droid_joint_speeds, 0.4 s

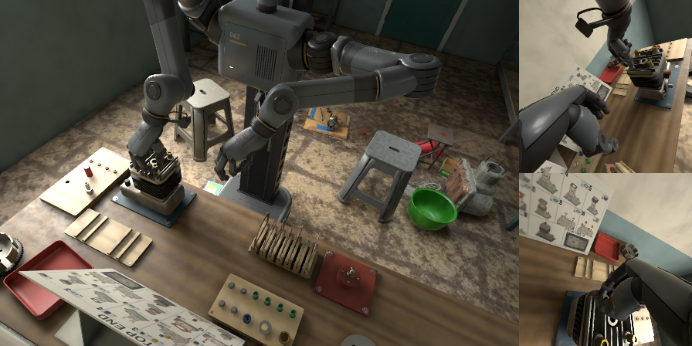R joints 137 34 -139 112 102 -40 110, 570 -70 202, -19 9 -98, 88 -43 -21, 5, tips 17 36 123, 24 55 124, 6 59 124, -14 43 56. L joints 75 90 -76 138 72 -47 40, 505 145 243, 0 0 -100, -83 56 0, 47, tips 17 -15 124, 26 -78 125, 6 -78 125, -13 -40 66. Torso joints 686. Base. Camera 1014 400 832, -65 -24 -72, -43 90 9

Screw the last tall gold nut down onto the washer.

[-0.41, -0.10, 0.54, -0.59, 0.63, -1.23, 1.56, 1.00, 0.000, 0.000, 0.000, 0.000, 0.000, 0.000, 0.000, 0.000, 0.000, 0.000, 0.000, 0.000, 0.00, 0.01, 0.00, 0.01, 0.00, 0.01, 0.00, 0.51, 0.000, 0.000, 0.000, 0.000, 0.000, 0.000, 0.000, 0.000, 0.000, 0.000, 0.000, 0.000, 0.001, 0.000, 0.000, -0.002]
